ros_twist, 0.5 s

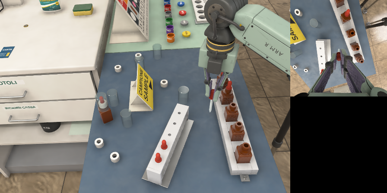R 548 116 189, 1 1 -100, -92 40 0, 10. Base. Camera 697 639 715, 5 -70 -71, -100 1 -8

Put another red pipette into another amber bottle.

twist: {linear: {x: -0.138, y: -0.065, z: 0.001}, angular: {x: 0.00, y: -0.01, z: 0.00}}
gripper: {position: 0.007}
cmd_vel: {linear: {x: 0.000, y: 0.000}, angular: {z: 0.000}}
